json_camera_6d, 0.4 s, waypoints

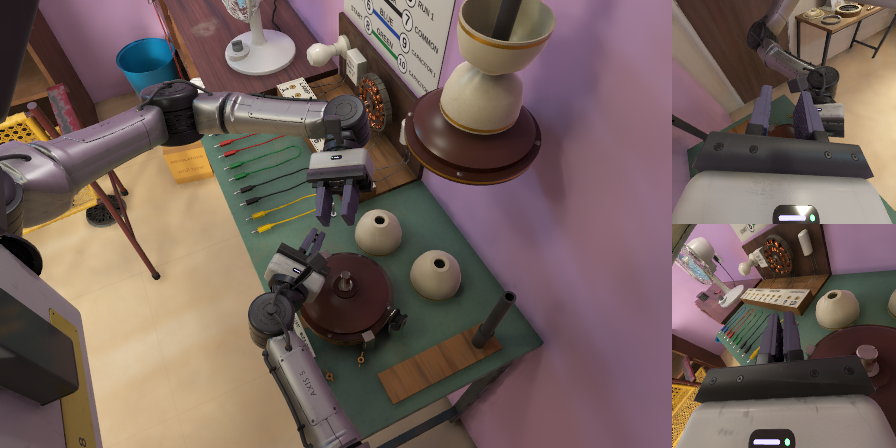R -39 29 828, 37 -73 58, 88 47 3, 5. L -1 -15 706, -12 90 -42, -94 4 35, 30. Base. Camera 866, -2 -56 -83
{"right": {"position": [-0.039, 0.029, 0.828], "rotation": [0.293, -0.500, -0.815, 0.882, 0.470, 0.029], "gripper": 0.005}, "left": {"position": [-0.001, -0.015, 0.706], "rotation": [-0.331, -0.437, -0.836, -0.936, 0.041, 0.349], "gripper": 0.030}, "base": [0.000, 0.000, 0.000]}

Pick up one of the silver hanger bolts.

{"right": {"position": [-0.022, 0.046, 0.765], "rotation": [0.279, -0.086, -0.956, 0.873, 0.438, 0.216], "gripper": 0.000}, "left": {"position": [0.000, -0.015, 0.706], "rotation": [-0.330, -0.437, -0.836, -0.936, 0.040, 0.349], "gripper": 0.030}, "base": [0.000, 0.000, 0.000]}
